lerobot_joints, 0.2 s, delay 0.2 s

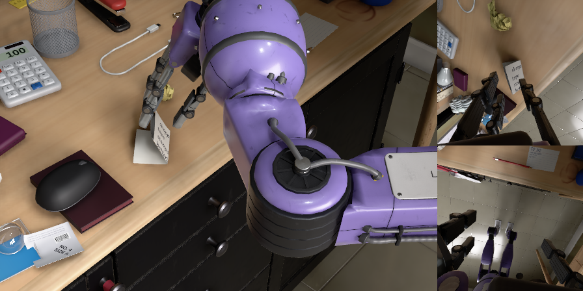R joints 151 60 -78 101 -61 100 -103, 525 -13 1051, 0 0 -100, 0 -100 0, 128. L joints 100 75 -50 98 63 -97 -8, 716 305 852, 32 27 -91, -70 -58 -42, 40. Torso joints 249. Camera 129 890 1554, 46 -56 -68, -75 -66 4
{"right_j1.pos": 151.2, "right_j2.pos": 60.1, "right_j3.pos": -77.8, "right_j4.pos": 101.3, "right_j5.pos": -61.0, "right_j6.pos": 100.3, "right_j7.pos": -102.7, "right_grip.pos": 100, "left_j1.pos": 99.7, "left_j2.pos": 74.8, "left_j3.pos": -49.6, "left_j4.pos": 97.9, "left_j5.pos": 63.1, "left_j6.pos": -96.5, "left_j7.pos": -8.0, "left_grip.pos": 31, "t1.pos": 248.6}

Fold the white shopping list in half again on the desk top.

{"right_j1.pos": 151.2, "right_j2.pos": 60.1, "right_j3.pos": -77.8, "right_j4.pos": 101.3, "right_j5.pos": -60.9, "right_j6.pos": 100.3, "right_j7.pos": -102.7, "right_grip.pos": 100, "left_j1.pos": 102.7, "left_j2.pos": 71.2, "left_j3.pos": -47.4, "left_j4.pos": 81.2, "left_j5.pos": 76.6, "left_j6.pos": -100.5, "left_j7.pos": -19.5, "left_grip.pos": 31, "t1.pos": 248.5}
